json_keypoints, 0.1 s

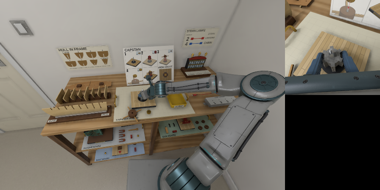R 553 143 77, 58 42 -70, 59 -80 0, 45. Camera 5 149 613, 71 -1 -71, -1 -100 0
{"arm": {"points": [483.2, 92.3, 160.5, 533.4, 169.5, 76.9, 572.1, 117.0, 77.1]}}

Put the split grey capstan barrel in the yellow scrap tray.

{"arm": {"points": [483.6, 92.6, 160.5, 538.5, 163.4, 76.9, 567.9, 123.3, 77.1]}}
